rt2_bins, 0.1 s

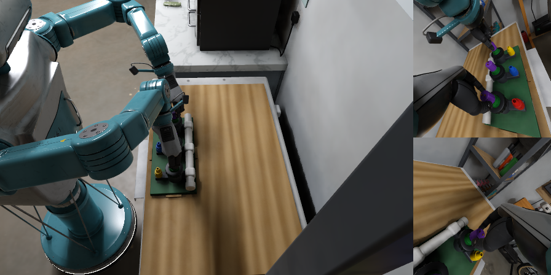R 480 -100 129, -1 0 -100, 25 -97 0, 13, tips 15 27 125, 15 66 126, 7 44 74. L 478 101 129, 0 0 -100, -58 81 0, 13, tips 15 -27 124, 15 -67 125, 6 -43 74. Base. Camera 526 -589 900, 6 60 -80, 100 -6 3

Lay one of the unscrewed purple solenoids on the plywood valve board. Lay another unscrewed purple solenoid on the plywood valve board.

0 128 128 128 128 128 128 227 128 129 129 128 131 128 128 128 128 128 128 128 128 128 128 232 128 127 128 128 129 128 128 128 128 128 128 128
